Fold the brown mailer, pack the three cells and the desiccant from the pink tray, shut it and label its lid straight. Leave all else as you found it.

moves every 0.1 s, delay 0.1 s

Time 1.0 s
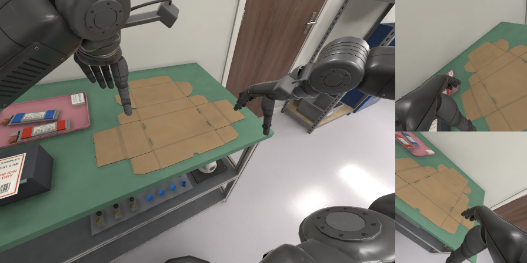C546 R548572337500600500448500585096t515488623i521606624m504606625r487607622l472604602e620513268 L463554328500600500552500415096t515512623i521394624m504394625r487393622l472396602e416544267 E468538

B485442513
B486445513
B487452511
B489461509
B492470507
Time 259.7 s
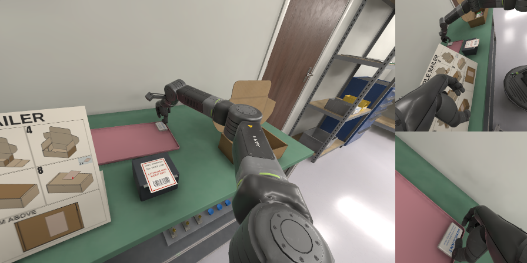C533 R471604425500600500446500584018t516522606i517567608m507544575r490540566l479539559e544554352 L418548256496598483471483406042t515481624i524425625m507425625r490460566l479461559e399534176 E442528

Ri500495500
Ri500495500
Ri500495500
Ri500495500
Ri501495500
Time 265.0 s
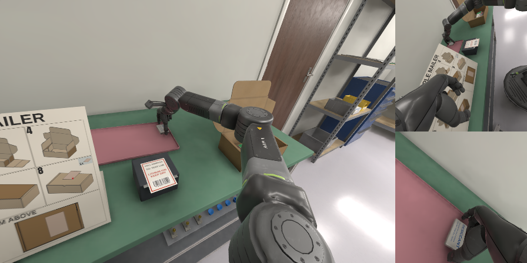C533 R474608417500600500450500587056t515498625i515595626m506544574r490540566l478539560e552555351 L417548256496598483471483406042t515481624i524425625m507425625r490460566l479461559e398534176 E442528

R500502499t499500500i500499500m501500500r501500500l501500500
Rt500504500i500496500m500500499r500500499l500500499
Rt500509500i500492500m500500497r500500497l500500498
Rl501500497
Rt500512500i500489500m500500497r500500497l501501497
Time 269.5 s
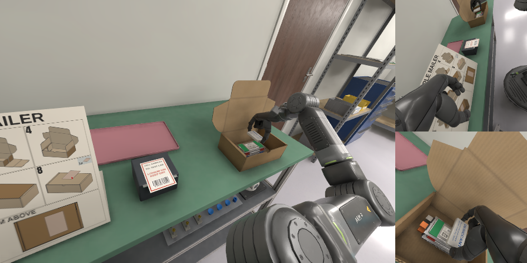C533 R579589394499600500453500588044t515506625i515586626m506545563r490542556l478542551e608572305 L417548256495598483471483406042t515481624i524425625m507425625r490460566l479461559e398534176 E442528

hold
hold
Rt499513500i502487499
R498499499
hold
hold
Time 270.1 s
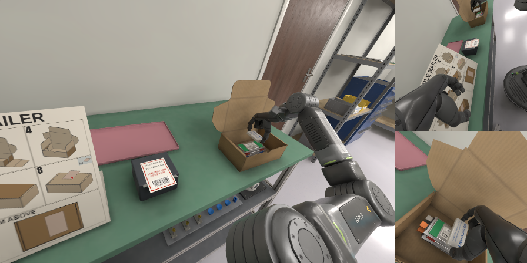C533 R579589394500600500453500588044t514506625i516586625m506545563r490542556l478542551e608572305 L417548256495598483471483406042t515481624i524425625m507425625r490460566l479461559e398534176 E442528

hold
R499506501t502514500i500489500
R500514502
R500522502
R500523500
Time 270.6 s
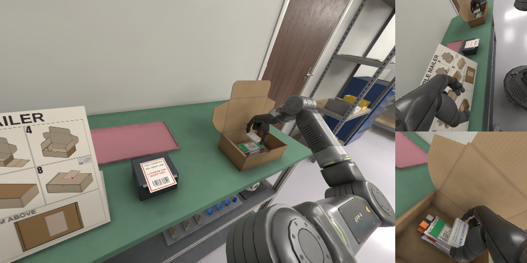C533 R579591394500600500453500588044t514506625i516586625m506545563r490542556l478542551e608573305 L417548256495598483471483406042t515481624i524425625m507425625r490460566l479461559e398534176 E442528

R499519499
R499514499
R499509499
R500505500t501509500i500490500
R500502500t500503500i500497500
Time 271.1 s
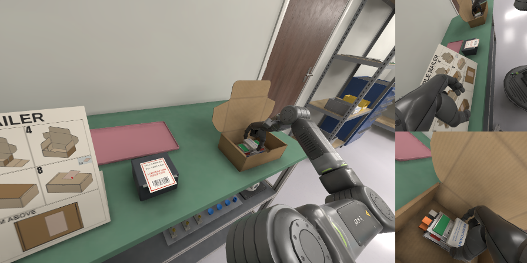C533 R579601395500600500453500588044t514507625i515587625m506545563r490542556l478542551e609576303 L417548256495598483471483406042t515481624i524425625m507425625r490460566l479461559e398534176 E442528

Rt500499500i500501500
hold
R500500499t500498500i500502500
Ri500502501
Rt500496501i500504501
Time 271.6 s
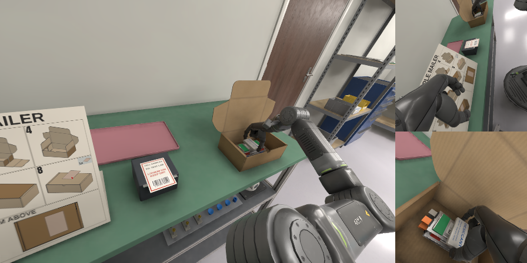C533 R579601395500600500453500588047t514504625i515588625m506545563r490542556l478542551e609576303 L417548256495598483471483406042t515481624i524425625m507425625r490460566l479461559e398534176 E442528

R499498499t500496500i500504500m500499503r500499502l500499502
Rt500496500i500504500m500499507r500497503l500499504
Rt501497499i500503499m500498507r500499506l500499503
Rm500500506r500499504l501499505
Rm500500505r500500503
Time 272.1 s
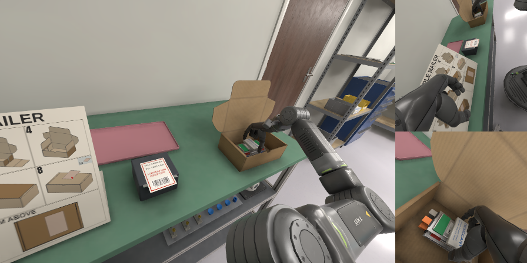C533 R579601395500600500453500588055t515499625i515595626m506543570r490540561l478540555e609576302 L417548256495598483471483406042t515481624i524425625m507425625r490460566l479461559e398534176 E442528

Ri500501500r500500502l501499504
Rr500500502l500500502
Rm500500501r500500502
Rr500500502l500500501
R500493499t500503500i500497500r500500502 L497499496500499500500
R501483499t500508501i500492501m500500499r500501500l501500499e499497504 L492497489501497500500
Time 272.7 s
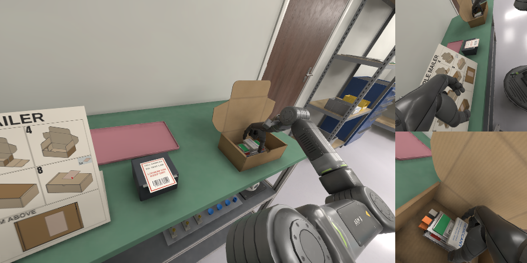C533 R579601395500600500453500588056t515498624i515596625m506543574r490540565l478539559e609576302 L417548256495598483471483406042t515481624i524425625m507425625r490460566l479461559e398534176 E442528

R505468499500499500500t500505500i500496500m500501500r500500501l501500500e499492507 L484493479502494500500
R513453499t500503500i500498500m500501500e498487512 L476490469503490500500
R524449500500497500500t500506500i500495500m500500499r500500499l500500499 L472489464504488499500
R534456502500496500500t500500499i500497496m500500501r500500501l500499500 L472489464504488499500
R536470503500495500500t500503492i500497493r500500501 L476491470503490499500
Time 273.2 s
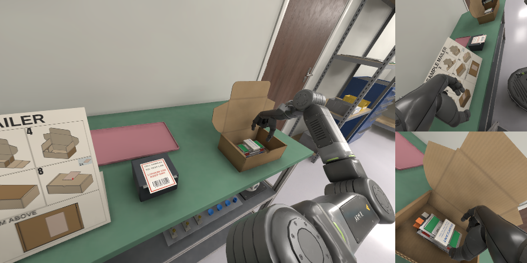C533 R585584395499600500451499587044t515506625i515588626m506544573r490540565l479539559e608572307 L408545244498599487484487402042t515481624i524425625m507425625r490460566l479461559e398536165 E442528

R531479503500496500500t500502498i500500501m500500501r500500501l500500501 L481492477502492500500
R520488502t500507499i500495501m500500498r500500498l500501498 L488495485
R509494501t500499498i500499496m500499500r500500499l500501500 L494498492500498500500
Rt500500498i500501500
Rt500503499i500498502m500500499r500500499l500500499
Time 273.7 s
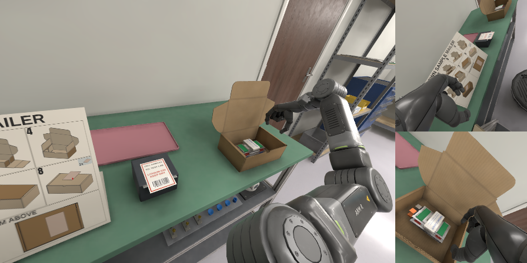C533 R596577396499600500447499585037t515511622i515582622m506544573r490540565l479539558e607566311 L401542236499599490493490401042t515482624i524425625m507425625r490460566l479461559e400538155 E442528

Rt500499499i500501500m500501500r500500501l500500501
Rt500503500i500495497m500500499r500501500l501500500
Rt500506499i501493496m500500497r500501498l501500498
Rt500510499i501490498r500500497 L498500500
Rt500495498i500505498m500500502r500499501l500500501
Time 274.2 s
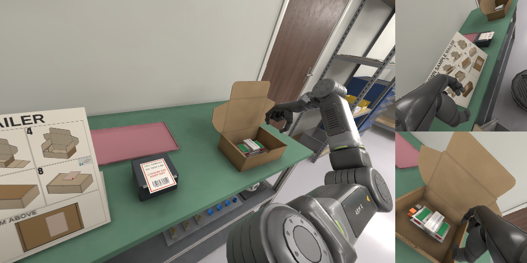C533 R596577396499600500447499585031t515515620i516578620m506544572r490541564l479540558e607566311 L401542236499599489494489401042t515482624i524425625m507425625r490460566l479461559e400537155 E442528

Rt500494500i499506500m500500503
Rt500499500i500501500m500500499r500501500l500500499
Rt499497499i500504499m500500501r500500501l500500501
Rt501496498
hold
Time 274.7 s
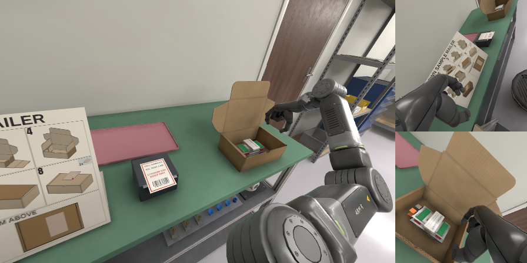C533 R596577396499600500447499585036t515512619i516582619m506543573r490540565l479539559e607566311 L401542236499599489494489401042t515482624i524425625m507425625r490460566l479461559e400537156 E442528

R498498499t499498499
Rt499500500
R498498499t499500500 B500499499
R497499499 B499498499
R495499499500499500500 B499497499
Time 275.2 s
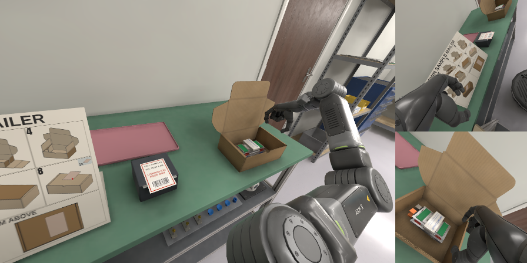C533 R596577396499600500447499585041t515508617i515586618m506543574r490540566l479539560e607566311 L401542236499599489494489401042t515482624i524425625m507425625r490460566l479461559e400538156 E442528

R495499498 B499497499
R494499498 B499497498
R493499498 B499496498
R492498497 B499496498
R492499498500499500500 B499495497
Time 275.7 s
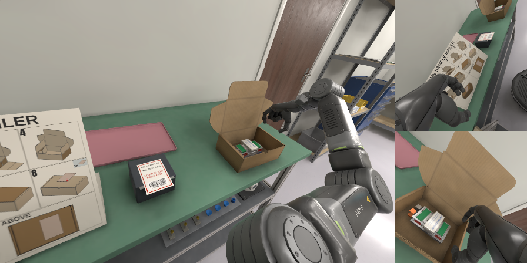C533 R593577396499600500446499584041t515508617i515586618m506543574r490540566l479539560e607566310 L401542236499599489494489401042t515482624i524425625m507425625r490460566l479461559e400537156 E442528

R491499497 B498495497
R490498497 B498494497
R490498497 B498494497
R489499497500499500500 B498493496
R487499497 B498493496
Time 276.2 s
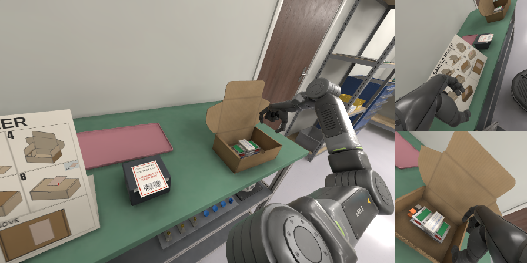C533 R589577395499600500446499584041t515508617i515586618m506543574r490540566l479539560e607567310 L401542236499599489494489401042t515482624i524425625m507425625r490460566l479461559e399537155 E442528

R487499496 B498492496
R487499496500499500500 B498492496
R486499495 B497491495
R485499495500499500500 B497491495
R484498495500499500500 B497491495
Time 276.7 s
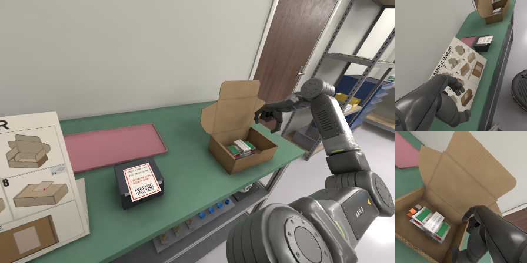C533 R584577393499600500444500583041t515508617i515586618m506543574r490540566l479539560e608568309 L401542236499599489494489401042t515482624i524425625m507425625r490460566l479461559e400537156 E442528

R484498495500498500500e498505502 B497490495
R483498494 B497490494
R483499494 B497489494
R482499494500499500500 B496489494
R481499494500498500500 L499500499 B496488494
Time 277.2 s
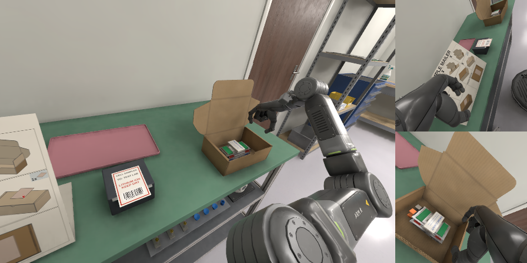C533 R576576390500600500443500582041t515508617i515586618m506543574r490540566l479539560e607569309 L402542236499599489494489401042t515482624i524425625m507425625r490460566l479461559e400537155 E442528

R481499493 B496488493
R480499493500498500500 B497488493
R479499493 B496488493
R479499492500498500500 B496487493
R479499492 B496486493
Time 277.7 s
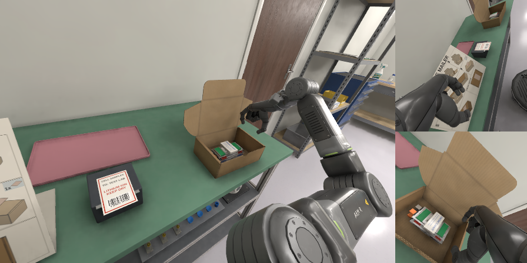C533 R566577387500600500440500580041t515508617i515586618m506543574r490540566l479539560e607569309 L401542236499599489494489401042t515482624i524425625m507425625r490460566l479461559e400537155 E442528

R479499492500498500500 B496486493
R477499492 B495486493
R476498491500498500500 B495486492
R476498490500498501500e497501505 B495485492
R477498491500498501500e497501505 B496485491
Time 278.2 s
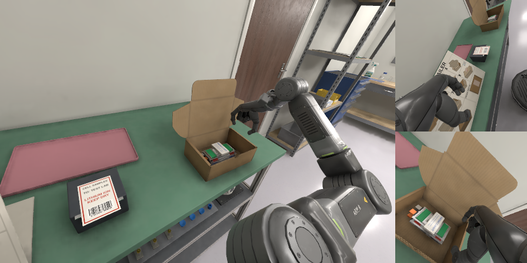C533 R556576384500600500438500579041t515508617i515586618m506543574r490540566l479539560e606568310 L401542236499599489494489401042t515482624i524425625m507425625r490460566l479461559e399537155 E442528

R476499491500498500500e497501506 Le500497498 B496485492
R476499491500498500500e498499504 B495485492
R475499489500498500500e496499507 B495484492
R476498489500498500500 B495484491
R475498489500498500500 B495484491
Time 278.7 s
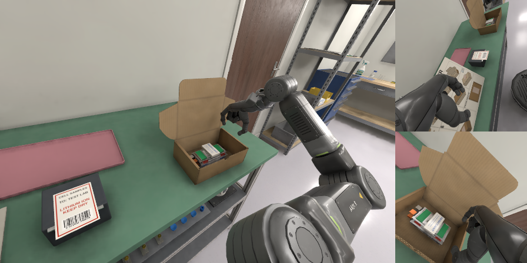C533 R545576379500600500436500577041t515508617i515586618m506543574r490540566l479539560e605568312 L402542236500599489494489401042t515482624i524425625m507425625r490460566l479461559e400537154 E442528

R474500489500498500500 B494483491
R474499488500498500500 B495483491
R474498488500498500500 B495483491
R474499488500498500500 B495483490
R473499487500498501500 B494483490
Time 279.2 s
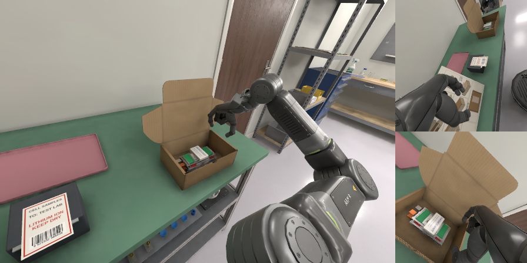C533 R532576374500600500433500574041t515508617i515586618m506543574r490540566l479539560e603566316 L402542236499599489494489401042t515482624i524425625m507425625r490460566l479461559e400537154 E442528

R474499487500498501500e491498512 B494483490
R474498486500498500500 B495483491
R473498486500497500500 B495482491
R473499487 B495482491
R473499486500498500500 B494482490
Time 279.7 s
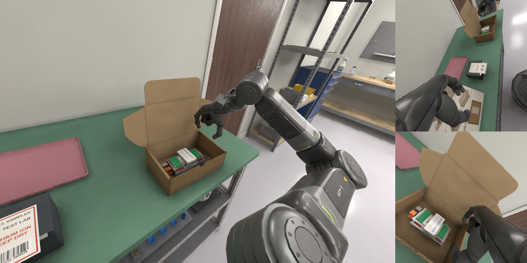C533 R520576368500600500430500572041t515508617i515586618m506543574r490540566l479539560e599564321 L402542236499599489494489401042t515482624i524425625m507425625r490460566l479461559e400536154 E442528

R474499485500498500500 B494482490
R474499485500497500500 B494482490
R474499485 B494482490
R473498485500498500500 B494482490
R474499485500498500500 B495482490
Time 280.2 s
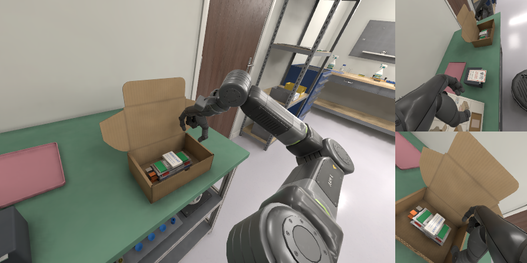C533 R508576362500600500428500569041t515508617i515586618m506543574r490540566l479539560e595561328 L402542236499599489494489401042t515482624i524425625m507425625r490460566l479461559e400536155 E442528

R473499485500497500500 B495482490
R474499485 B494482490
R474498484500498501500 B494482490
R475498483500498501500 B494481490
R475499484500497500500 B495481490
